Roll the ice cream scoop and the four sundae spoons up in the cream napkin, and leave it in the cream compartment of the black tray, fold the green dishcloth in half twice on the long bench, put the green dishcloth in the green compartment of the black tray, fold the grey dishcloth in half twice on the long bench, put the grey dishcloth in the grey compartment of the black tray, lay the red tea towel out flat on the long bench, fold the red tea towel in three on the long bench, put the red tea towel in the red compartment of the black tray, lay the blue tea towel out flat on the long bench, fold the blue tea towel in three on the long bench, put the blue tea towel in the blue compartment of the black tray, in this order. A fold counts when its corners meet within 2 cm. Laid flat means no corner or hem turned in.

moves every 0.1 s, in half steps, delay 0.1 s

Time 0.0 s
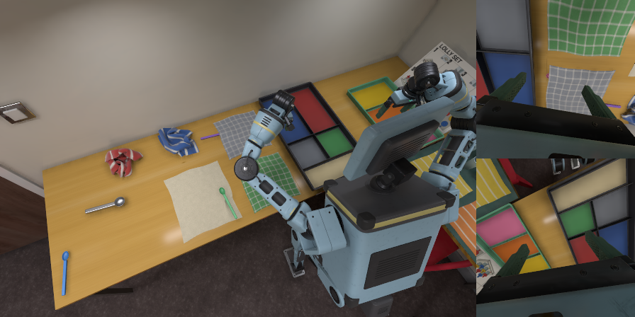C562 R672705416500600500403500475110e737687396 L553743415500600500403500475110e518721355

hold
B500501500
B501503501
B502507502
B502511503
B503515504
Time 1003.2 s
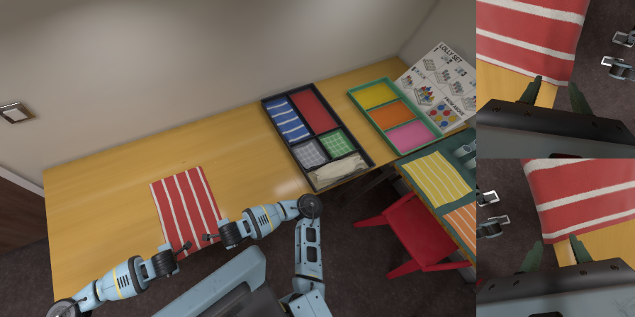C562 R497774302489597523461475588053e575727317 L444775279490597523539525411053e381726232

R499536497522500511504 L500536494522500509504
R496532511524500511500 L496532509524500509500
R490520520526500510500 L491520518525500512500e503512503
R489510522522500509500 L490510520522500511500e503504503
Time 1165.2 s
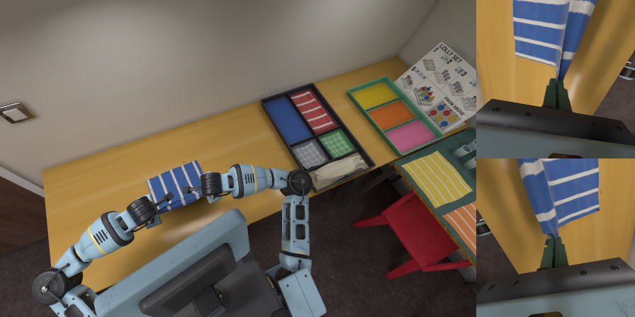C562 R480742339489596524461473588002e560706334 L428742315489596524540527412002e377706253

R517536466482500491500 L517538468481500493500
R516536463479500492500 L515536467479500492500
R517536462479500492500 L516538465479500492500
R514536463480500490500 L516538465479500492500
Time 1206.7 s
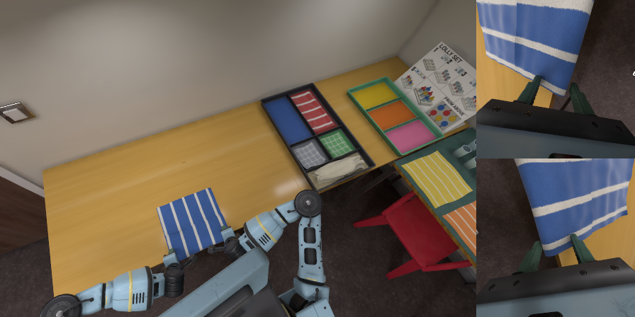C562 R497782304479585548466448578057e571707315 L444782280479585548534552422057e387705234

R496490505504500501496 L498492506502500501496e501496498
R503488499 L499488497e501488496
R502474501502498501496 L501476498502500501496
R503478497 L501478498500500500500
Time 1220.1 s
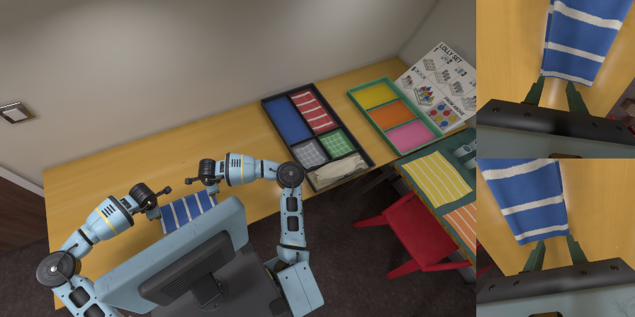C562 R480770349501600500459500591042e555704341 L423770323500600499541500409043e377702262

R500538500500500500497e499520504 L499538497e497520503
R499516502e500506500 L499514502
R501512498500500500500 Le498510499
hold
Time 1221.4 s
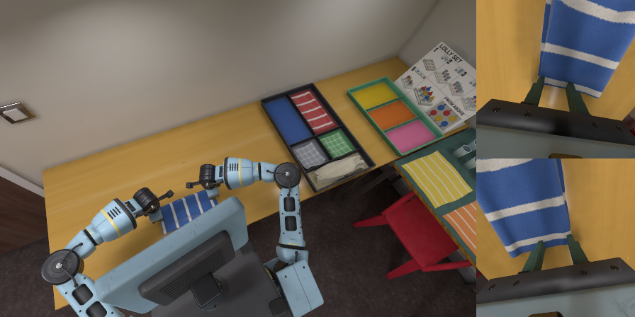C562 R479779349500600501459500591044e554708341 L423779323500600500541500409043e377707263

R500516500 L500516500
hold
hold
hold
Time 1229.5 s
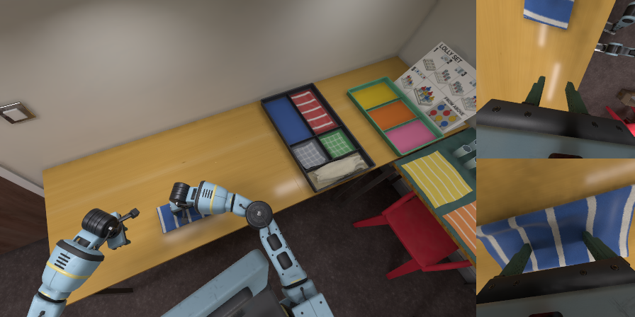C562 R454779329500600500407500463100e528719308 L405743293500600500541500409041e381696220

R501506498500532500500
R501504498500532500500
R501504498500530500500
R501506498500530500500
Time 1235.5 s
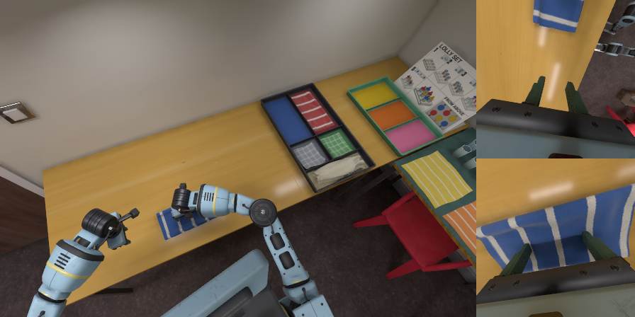C562 R456779324500600501592500540100e531715309 L405743293500600500541500409041e381696220

hold
hold
R501506498
R504506495
R507504488
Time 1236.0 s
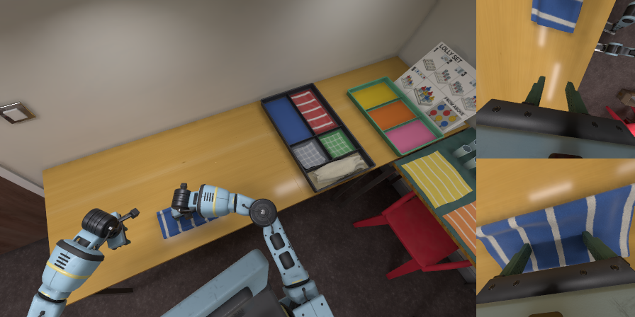C562 R456779324500600501593500537100e531715309 L405743293500600500541500409041e381696220

R510506480
R511506476
R513506473
R513506473
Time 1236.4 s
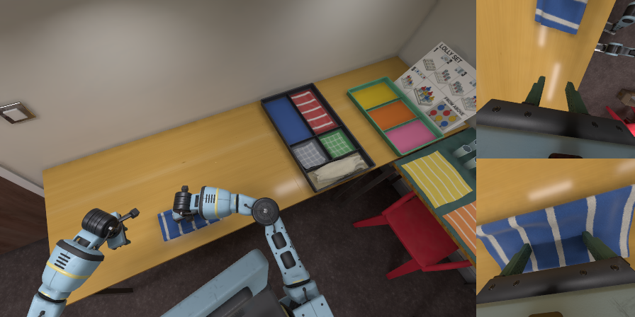C562 R458779320500600501593500537100e534714310 L405743293500600500541500409041e381696220

R513506473
R513506471
R513506471
R513506473
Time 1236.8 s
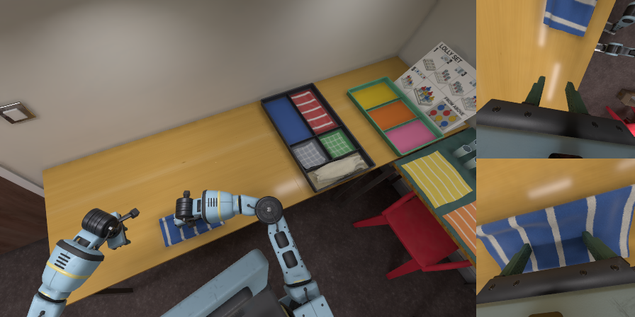C562 R460779315499600502593500537100e537713311 L405743293500600500541500409041e381696220

R513506473
R513506471
R513506471
R513506471
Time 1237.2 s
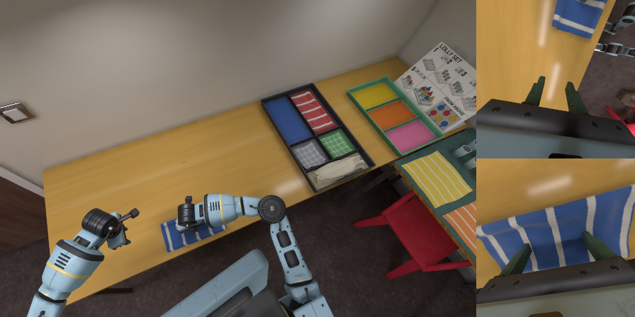C562 R463779309499600501593500537100e539712312 L405743293500600500541500409041e381696220

R513506473
R513504473
R513504473
R513506473
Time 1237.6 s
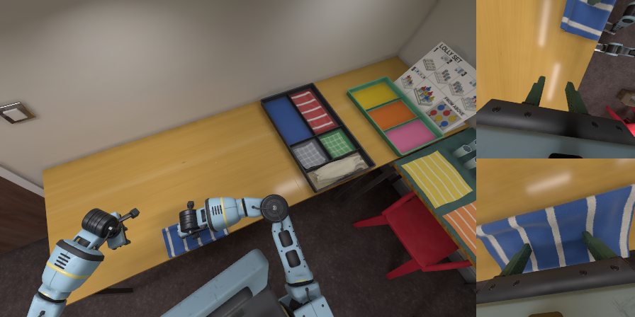C562 R465779304500600501593500537100e541711312 L405743293500600500541500409041e381696220

R511506476
R508504484
R504504491
hold
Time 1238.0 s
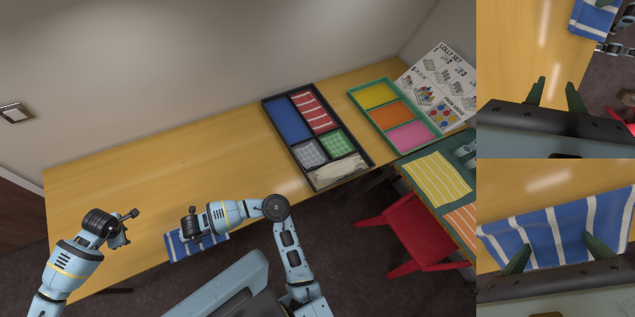C562 R467779299500600501593500537100e542711312 L405743293500600500541500409041e381696220

hold
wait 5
R503504497
R504506495
R504506495
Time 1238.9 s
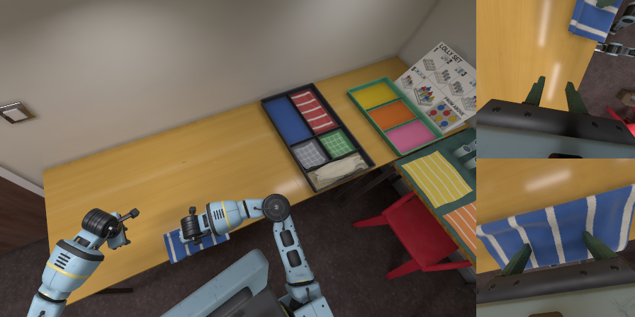C562 R467779298500600501593500537100e542711312 L405743293500600500541500409041e381696220

R502504494
R502504494
hold
hold
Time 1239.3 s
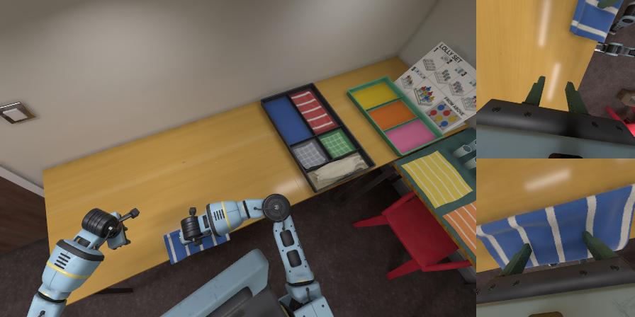C562 R468779298500600501593500537100e542711312 L405743293500600500541500409041e381696220

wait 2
R503492499498498499500 L508510497500500500506
R504476500498494499500 L518520492500502500509
R507460505498490499500 L527532487e496504494
R509454505498486499497 L531536482
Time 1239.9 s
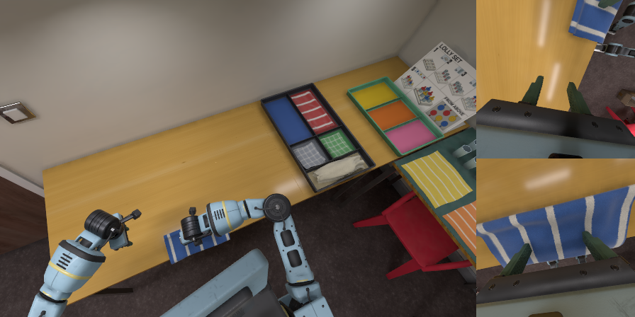C562 R468777298500600501592500539100e543710312 L407745292500600500541500409050e380697220

R512466507500476500507 L527530485502500501500
R514482508502470501505 L523520492503500499504
R519494507503468499500 L520514493503500499500
R519498507503466499497 L520510493502500501500
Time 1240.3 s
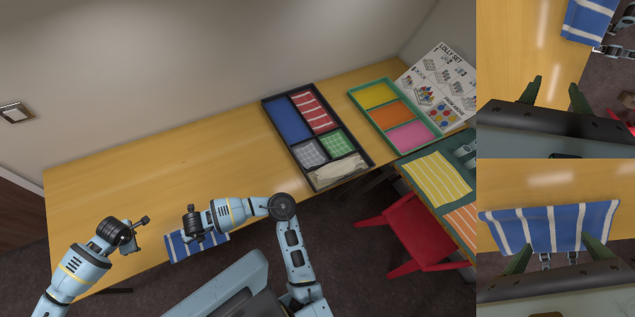C562 R471770299500600500584500554095e546707313 L412752289500600501540501409054e379698219

R521498508502466501500 L520510493
R522496509500466500500 L522510493502500501504
R522496509501466498500 L522510493
R521496506503466499495 L522508493502500501500
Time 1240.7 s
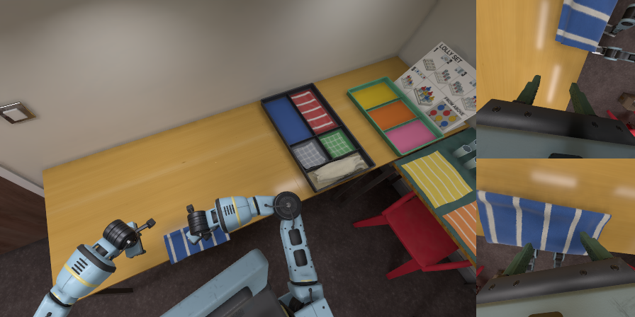C562 R475769301500600502568499573092e551708314 L417754287499600502541503409058e379699219

R519496505502466501500e521494502 L521510495502500501500
R519494505502466501500 L522512493504500501504
R519494505503468499500 L522514493
R521496506503468499495 L523514492502500501500
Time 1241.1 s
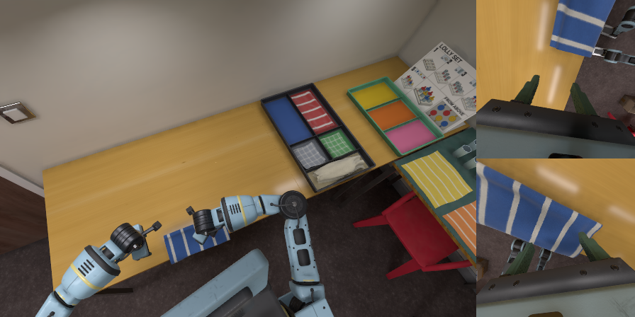C562 R479768302499600503546498589087e556707314 L422756286498600505540505409062e380698220

R521496508502466501500 L524512494
R522498509500466500500 L523510496502500501504
R522500504503466499500 L524512494504500501500
R521502502504468500497 L523514490504500501500
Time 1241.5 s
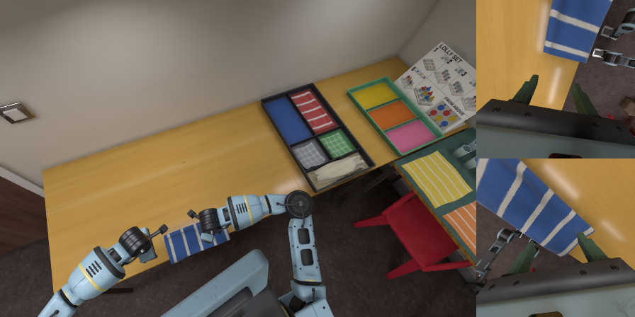C562 R484767304498600504523496597082e561707315 L427759285497600506540506409066e380699221

R522502498506468500507 L527518487506500502500
R523504496511468500500 L530520488509500504504
R524506494513468501500 L534520485509500504500
R522508493513470501497 L534520485509500504500e509494510
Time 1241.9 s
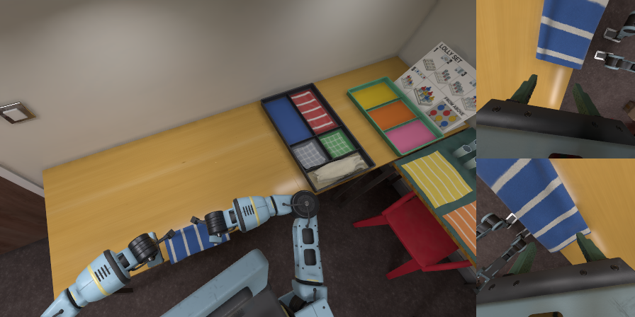C562 R489768304497600509498491600079e566708315 L433762282495599511540512409070e381699222

R522510493513470501500e522494498 L532522484509500504500e509492510
R523510492513468501500 L530520484509500504504
R521510491511468500500 L529522486509500504500
R520516493513472499500 L528526487511500504500
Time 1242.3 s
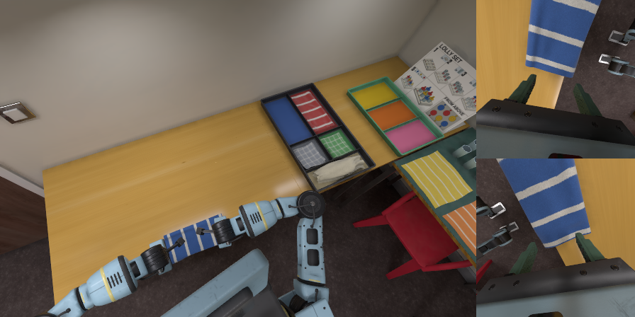C562 R494770302493598518475481595076e571707314 L440767279492598518540519410074e383698224

R515532495520482504500 L519536490518500509500
R508546495526492510500 L508544495525500512500
R503546499530496512500 L505548498529500513500
R499540504529498513500 L502544501529500513504
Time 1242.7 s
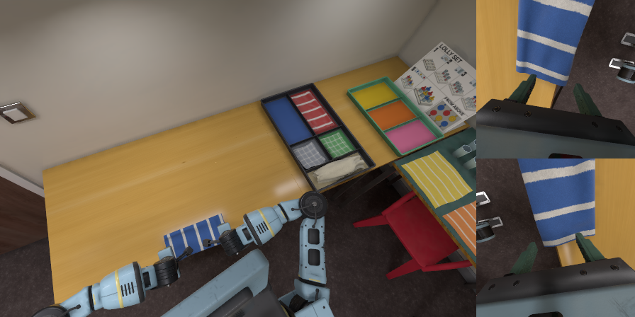C562 R497776301487594531462467586076e574710315 L444775277486594531538534414074e385700228

R495528513527500513500e488518504 L498530512528500511500e512518520
R491516522524500511503e489510502 L491516522524500509496
R490506526515500506500 L487506527515500506500e504510506
R490498526506502502495e502502501 L487500527506500502496e499498502
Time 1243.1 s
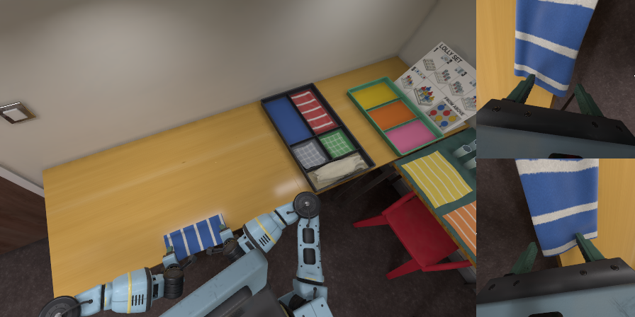C562 R496783303478585549465447577076e571715316 L443782279478584549535553423074e387705233

R493494517e504500500 L490496520502500501500
R500494504500500500492 L496496505499500502493
R501482498 L500484496
R502478494500500500492 L503478493500500500492
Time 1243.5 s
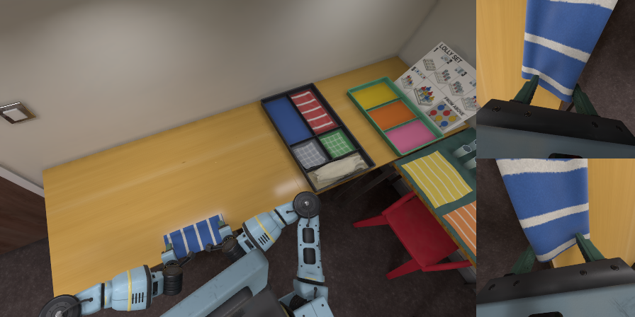C562 R495782307477583551466444576072e571714315 L441781283477583551534556424063e387705233

R503478493500500500492 L503478493
R503478493500500500492 L503478493500500500492
R502480494500500500492 L503484493500500500491
R501486496500500500492 L502488494
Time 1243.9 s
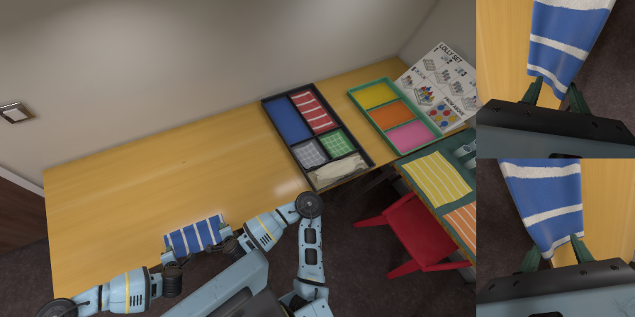C562 R495777305477583551466444576056e572712315 L442776282477583551534556424047e386702231

R501494498500500500494
hold
R500500500
hold
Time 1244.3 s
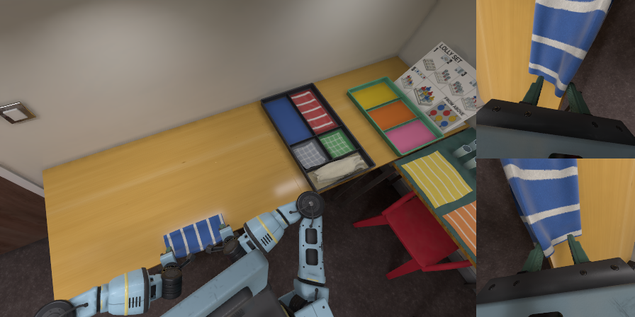C562 R496775305477583551466444576046e572711315 L442775281477583551534556424046e386701231

hold
hold
hold
R497500501
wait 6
R504502495500500500508 L503500497500500500508
R507504488500500500527 L505504491500500500527
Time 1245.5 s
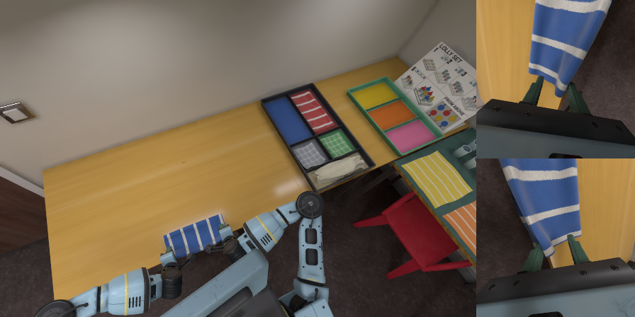C562 R495775305477583551466444576046e572711315 L442775281477583551534556424046e386701231

R508512484 L508510486
R506518485500500500517 L506518485500500500535
R502524494 L502522494
R499526504500500500503 L497524501500500500533
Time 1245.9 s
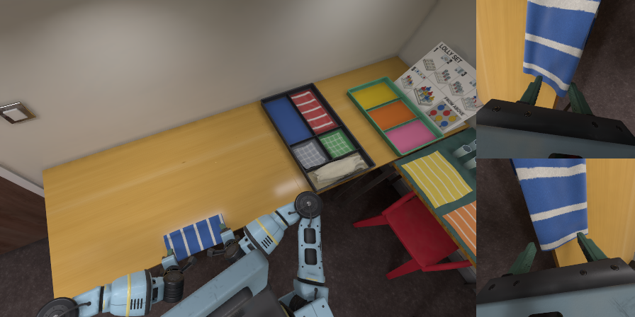C562 R497778302477583551466444576081e572712315 L444778278477583551534556424058e387702232

R499522508e496508500 L495522507
R498514506 L495516507e501504503
R499506502 L499506504
L499500502
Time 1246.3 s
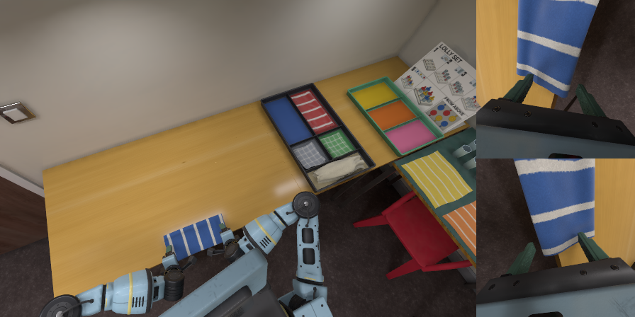C562 R496782303477583551466444576084e571714315 L443781280477583551534556424084e387706233

hold
hold
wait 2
R499500504500500500504 L500500504
R496502509500500500503 L499502508500500500503
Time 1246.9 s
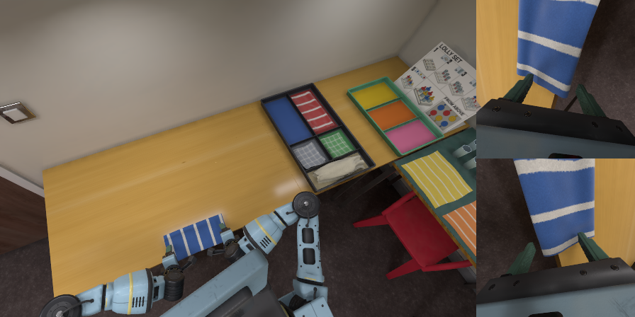C562 R496782303477583551466444576084e571714315 L443782279477583551534556424084e387705233

R495502513 L495506513
R494504515 L492506514
R492502516 L492504516
R491500518 L493500517
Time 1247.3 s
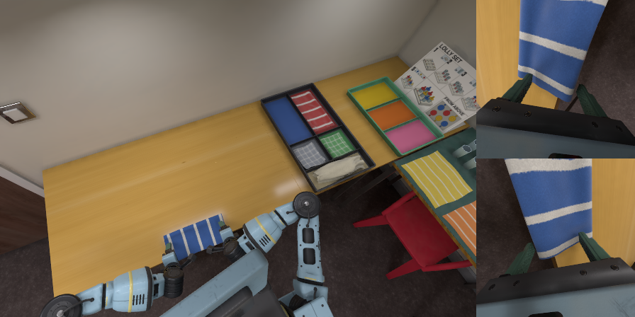C562 R495783306477583551467444576087e571715315 L442783282477583551534556424087e387706233

R492500514 L495498513
R496500509500500500503 L496498511
R497498503 L498498506500500500503
R498496499500500500492 L502498501500500500495
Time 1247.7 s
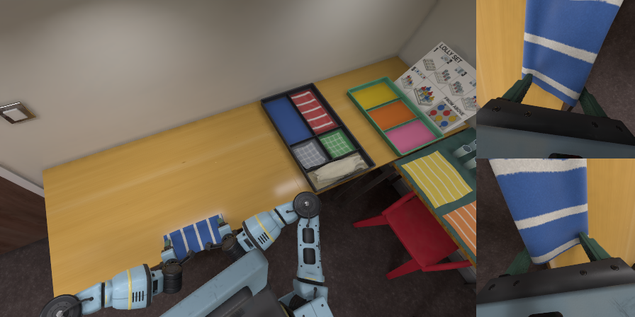C562 R494783309477583551466444576090e571715315 L440783285477583551534556424087e386706233

R502496494 L503496497
R504494491500500500492 L503494493500502500495
R504494491500500500496 L502494490
R504494491501500498493 L503494493500500500496
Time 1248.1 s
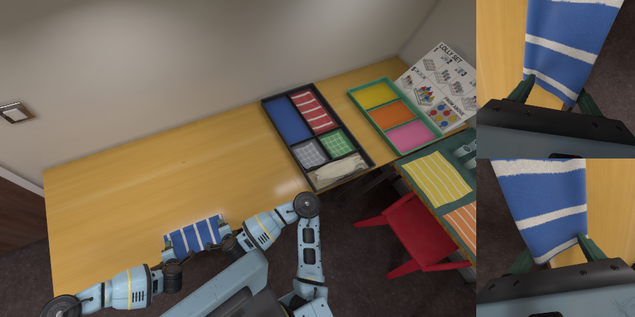C562 R494782308477583551466444576081e571714315 L441782284477583551533556424077e386705233

R505494491 L503494493
R503494493500500500495 L503494493500500500495
R503492493 L503492493
R502490494500500500494 L505492493500500500495
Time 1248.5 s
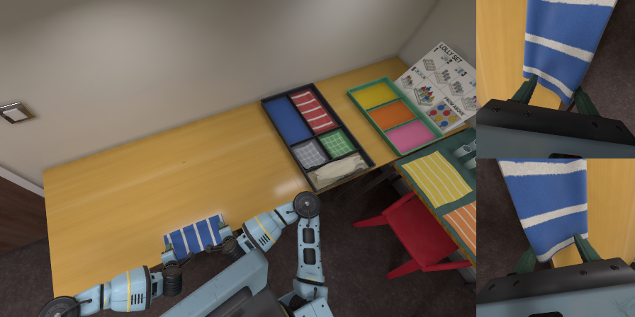C562 R495781306478583551466444576069e571714315 L441780283477583551533556424068e386705232

R502490494 L504492495
R502490494500500500495 L503492497500500500495
R501490496 L501490498
R501490498500500500494 L501490498500500500494e503486499
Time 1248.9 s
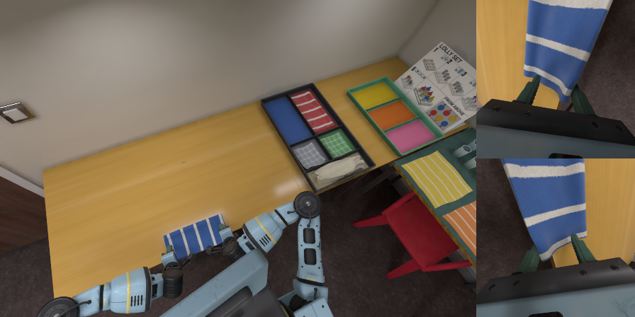C562 R495778305478583551466444576058e571712315 L442779281477583551533556424058e386704232

R501490498 L499490497
R503492499500500500497 L500490500500500500496
R502494501 L500494500
L499494502
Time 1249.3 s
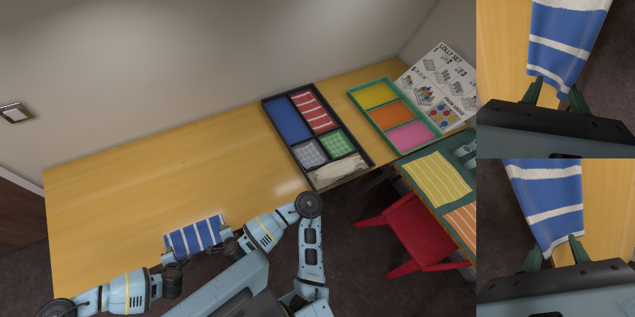C562 R496776304478583551466444576049e572711315 L442776281477583551533556424048e386701231

R500498500
R500498500
hold
hold
